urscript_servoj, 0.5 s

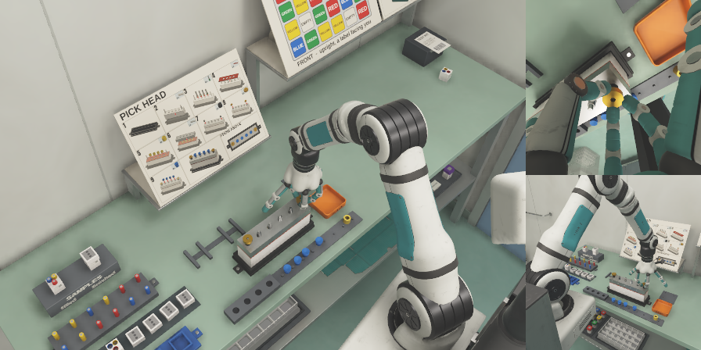R joints 23 33 108 0 38 165, 530 -198 129, 0 0 -100, -99 14 0, 21, tips 0 -19 146, 106 -34 135, 11 15 147, -11 14 146, -106 -34 135. Torso joints 791. Camera -5 597 1409, 41 -48 -78, -76 -65 0
servoj([0.3992, 0.5759, 1.8912, 0.0012, 0.6708, 2.8841])
rq_move(221)
set_thumb([0.000, -0.019, 0.146])
set_index([0.106, -0.034, 0.135])
set_middle([0.011, 0.015, 0.147])
set_ring([-0.011, 0.014, 0.146])
set_little([-0.106, -0.034, 0.135])
set_torso([0.791])

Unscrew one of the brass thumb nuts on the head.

servoj([0.3991, 0.5751, 1.8882, -0.0014, 0.6777, 1.8711])
rq_move(246)
set_thumb([0.000, -0.005, 0.138])
set_index([0.093, -0.030, 0.143])
set_middle([0.003, 0.003, 0.140])
set_ring([-0.003, 0.006, 0.140])
set_little([-0.096, -0.031, 0.142])
